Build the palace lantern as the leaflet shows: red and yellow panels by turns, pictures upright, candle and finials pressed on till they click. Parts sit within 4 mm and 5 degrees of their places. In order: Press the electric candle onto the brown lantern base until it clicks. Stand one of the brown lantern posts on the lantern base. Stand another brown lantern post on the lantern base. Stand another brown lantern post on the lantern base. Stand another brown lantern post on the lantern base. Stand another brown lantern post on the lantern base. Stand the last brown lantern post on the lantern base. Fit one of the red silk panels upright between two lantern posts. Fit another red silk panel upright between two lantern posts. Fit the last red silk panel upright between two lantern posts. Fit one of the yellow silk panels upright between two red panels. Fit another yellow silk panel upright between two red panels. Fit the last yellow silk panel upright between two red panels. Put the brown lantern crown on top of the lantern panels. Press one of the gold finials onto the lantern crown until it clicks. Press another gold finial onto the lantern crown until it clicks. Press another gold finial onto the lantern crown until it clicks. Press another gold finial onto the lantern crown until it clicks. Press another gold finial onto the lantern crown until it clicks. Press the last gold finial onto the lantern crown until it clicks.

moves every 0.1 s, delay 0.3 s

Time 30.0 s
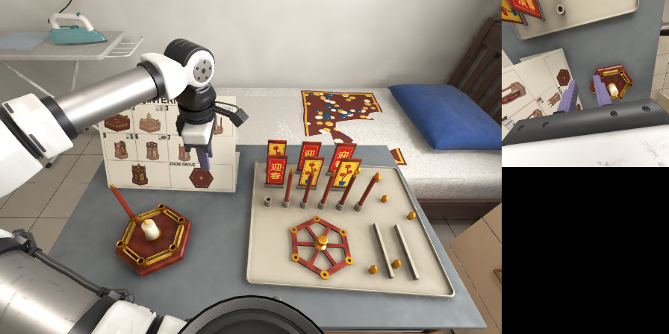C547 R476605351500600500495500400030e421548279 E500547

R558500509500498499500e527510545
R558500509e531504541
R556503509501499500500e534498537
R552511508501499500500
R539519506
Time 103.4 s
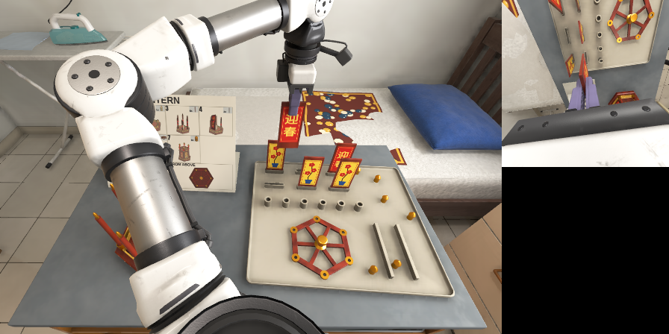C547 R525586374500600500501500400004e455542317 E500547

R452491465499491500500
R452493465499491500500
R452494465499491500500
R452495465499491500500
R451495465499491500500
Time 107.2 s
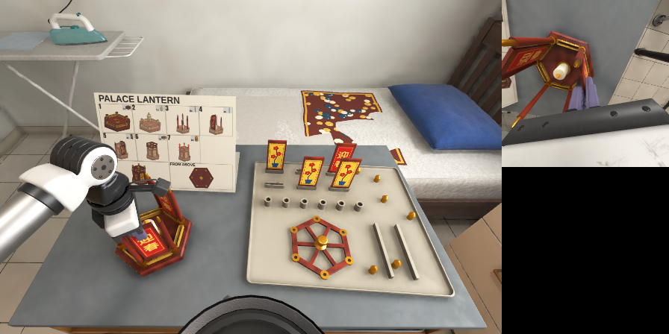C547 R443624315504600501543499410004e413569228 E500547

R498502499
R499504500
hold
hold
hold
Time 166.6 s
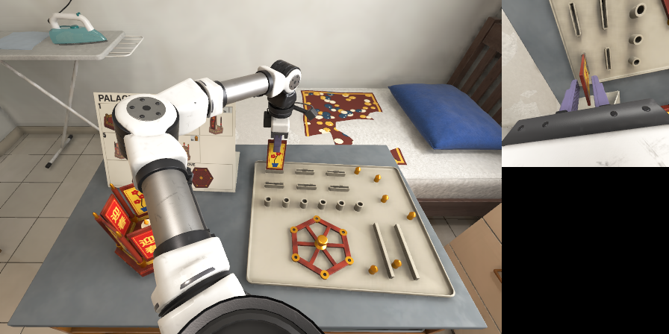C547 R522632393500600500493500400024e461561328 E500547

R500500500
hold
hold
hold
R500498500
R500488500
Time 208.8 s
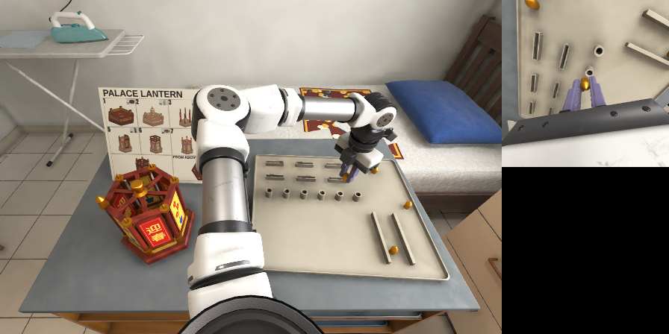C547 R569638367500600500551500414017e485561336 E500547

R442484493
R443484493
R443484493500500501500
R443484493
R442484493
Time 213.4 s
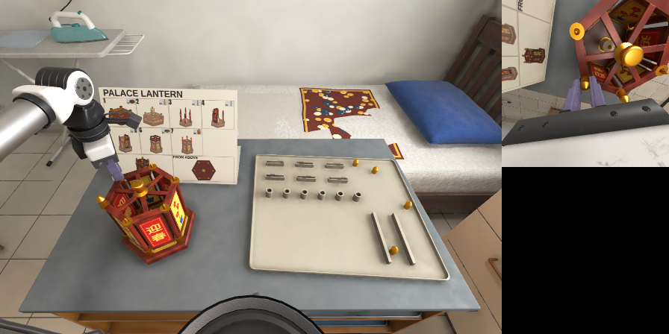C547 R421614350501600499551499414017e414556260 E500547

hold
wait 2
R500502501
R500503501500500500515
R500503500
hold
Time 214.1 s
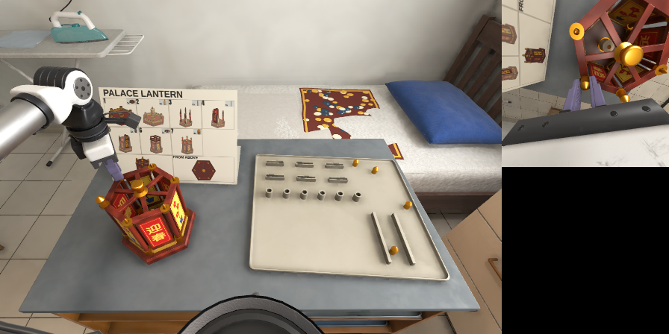C547 R421614350501600500551499414017e414556259 E500547

R500501500
hold
hold
R500498500
R500489500
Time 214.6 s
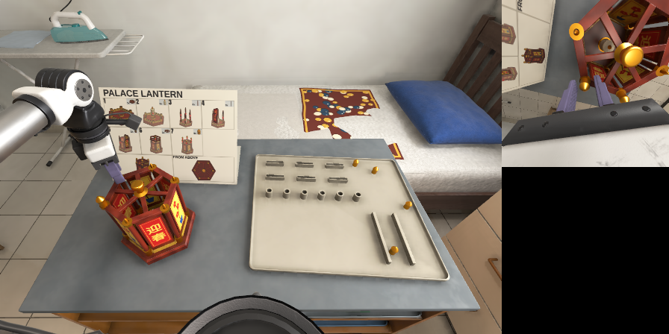C547 R421615350501600499551499414032e414556260 E500547

R502480500
R511480502
R523487506500500500496
R538496510
R548502512501500499500
R555506513501500499506
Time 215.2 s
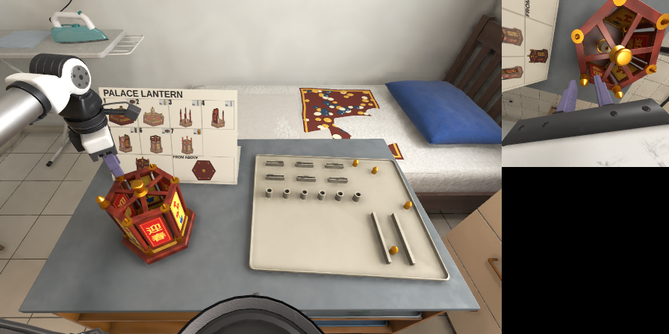C547 R424608350501600500551499414032e415553260 E500547

R556507513501500499500
R556508513
R556509513501500498500
R556509512
R555509513501500498500
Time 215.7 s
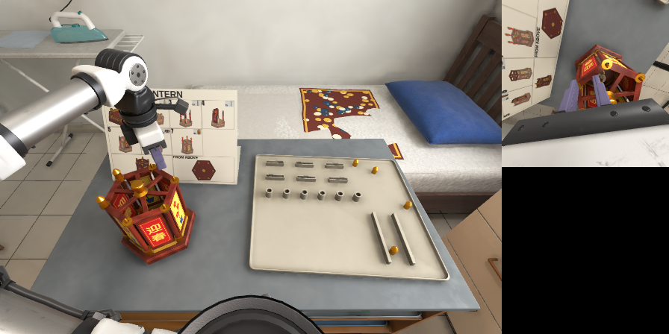C547 R449610356501600501551500414028e417551269 E500547

R555509513501500498500
R556510513501500498500
R556510513501500498500
R556510513502500498500
R555511513
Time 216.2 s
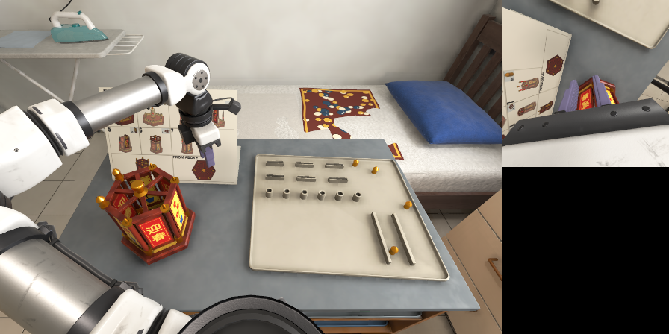C547 R477614362504600502551499414028e422552285 E500547

R555511513501500498500
R555511513501500498500
R555511513502500498500
R556510513502501498500
R555511513501500498500
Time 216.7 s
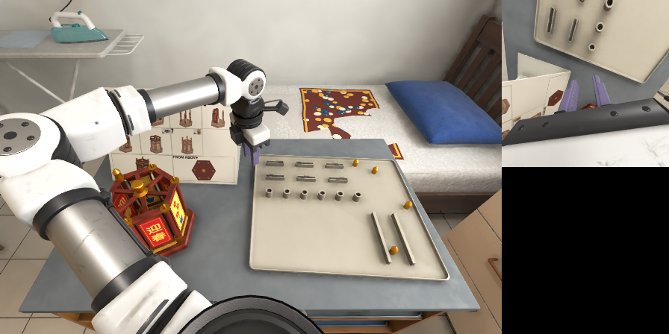C547 R505620369507600503551499414028e434553304 E500547

R555511512501500498500
R555512512502500498500
R555512512
R555512513501500498500
R555512513501500498500
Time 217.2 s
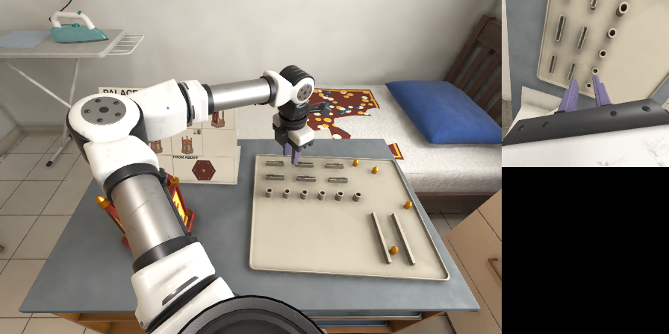C547 R530625374509599505551499414028e451557321 E500547

R555512513501500498500
R555512513502500498500
R555513512
R554514512
R554514512501500498500
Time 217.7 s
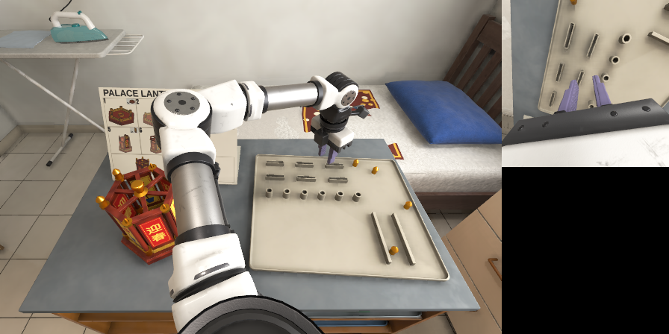C547 R561632381512599506551499414028e473562333 E500547

R554515513
R553516513
R553517512501500499500
R550518511
R539519509
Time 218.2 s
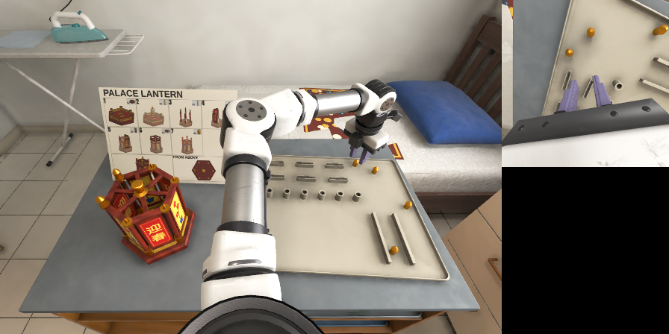C547 R589639387514599507551499414028e499569338 E500547

R526519506
R512512504501500499500
R505505502
hold
hold
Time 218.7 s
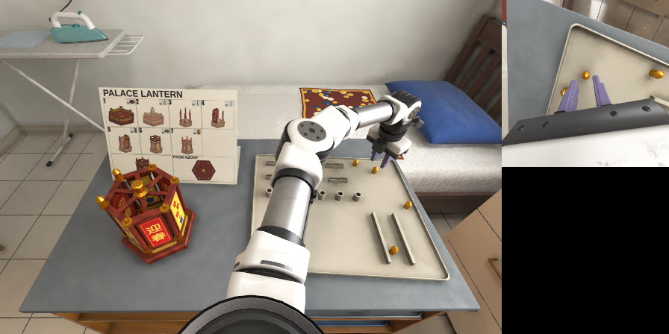C547 R608649391514599508551499414028e525578335 E500547

hold
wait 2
R500507501
R500515501
R500519500
R500516500
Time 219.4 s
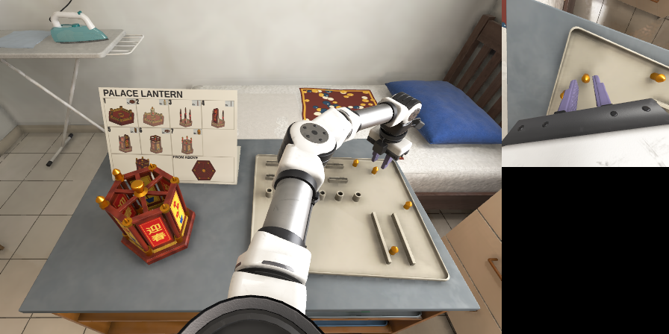C547 R609649392515598508551500414028e527579335 E500547

R500511500501500500500
R500509500
R500506500
R500504500
hold
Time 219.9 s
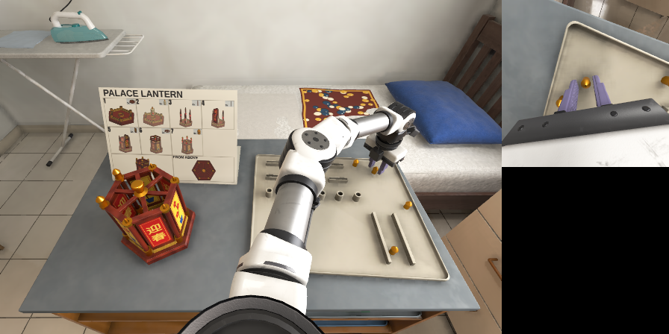C547 R609657392515598509551500414028e528583335 E500547

hold
R500499500500500500472
hold
hold
hold
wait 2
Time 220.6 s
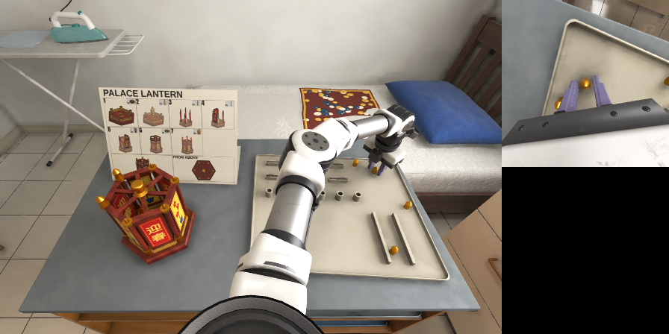C547 R609658392515598509551500414028e528583334 E500547

R500499500
R498490499
R494480498
R481475493
R467477486
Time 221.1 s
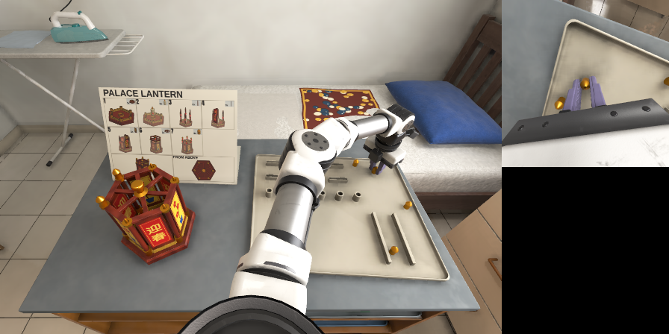C547 R609658391515598509551500414017e528583334 E500547

R456479482
R453481480
R456484481
R463487484
R478493490
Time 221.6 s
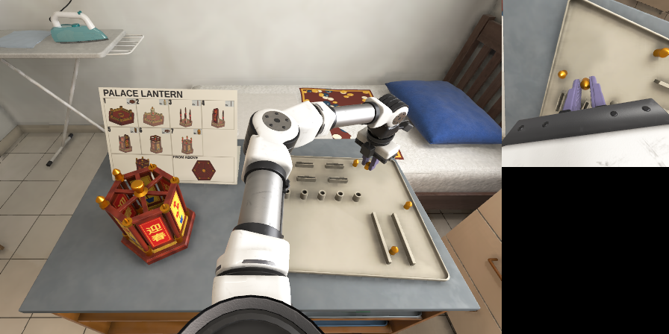C547 R595646386515598510551501414017e510575338 E500547

R491498496
hold
hold
hold
R488495495
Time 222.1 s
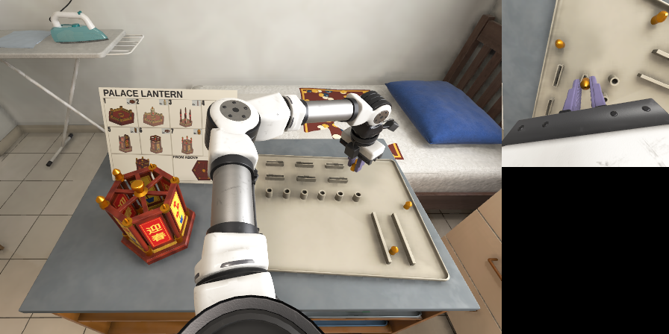C547 R583642380515598509551500414017e492569338 E500547

R474491489
R460486484
R452485480
R448484478
R447484477
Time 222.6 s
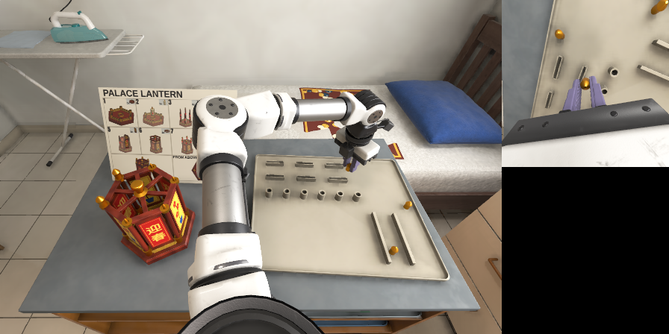C547 R578640379515598509551500414017e487567337 E500547

R447484477
R447485477
R446485477
R446485477e454492465
R446485477e455493461
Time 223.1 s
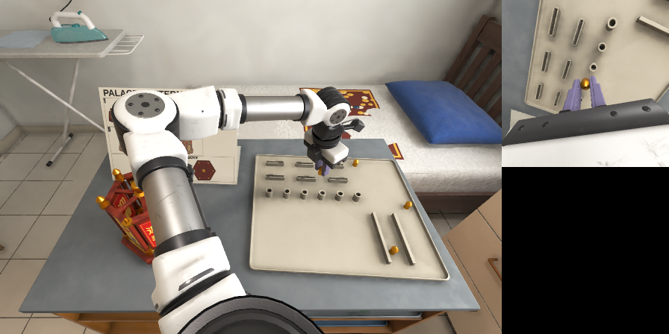C547 R550631367516598509551500414017e461559328 E500547

R446486477e458495458
R446486478
R446486477
R446486477
R446486477
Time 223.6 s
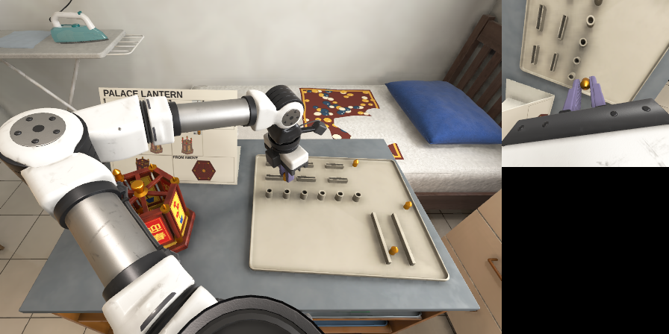C547 R523624355516598509551500414017e437555309 E500547

R446486478
R446487477499500501500
R447487477
R446487477
R446487477
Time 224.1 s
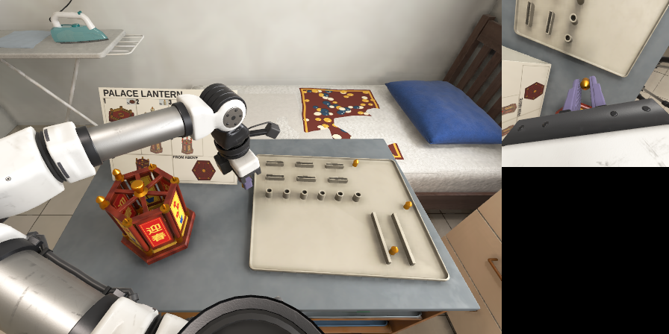C547 R496617344516598509551500414017e420553282 E500547

R446488477
R446489477
R446489477
R446490476
R447490477
